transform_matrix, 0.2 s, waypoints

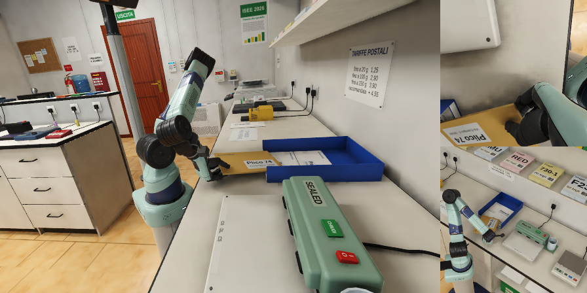R 252 153 44, 0 94 -34, -4 -34 -94, 0, tips 16 39 123, 21 54 125, 5 53 126, -13 54 121, -26 49 109. Camera 758 -218 372, -76 53 -36, 60 79 -10
matrix: 0.999 -0.040 -0.001 0.252 -0.012 -0.336 0.942 0.153 -0.038 -0.941 -0.336 0.044; gripper: 0.000; thumb: 0.016 0.039 0.123; index: 0.021 0.054 0.125; middle: 0.005 0.053 0.126; ring: -0.013 0.054 0.121; little: -0.026 0.049 0.109

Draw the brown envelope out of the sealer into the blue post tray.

matrix: 0.987 0.125 0.100 0.258 -0.058 -0.305 0.951 0.174 0.149 -0.944 -0.294 0.053; thumb: 0.015 0.070 0.107; index: 0.019 0.035 0.117; middle: 0.005 0.041 0.119; ring: -0.011 0.048 0.118
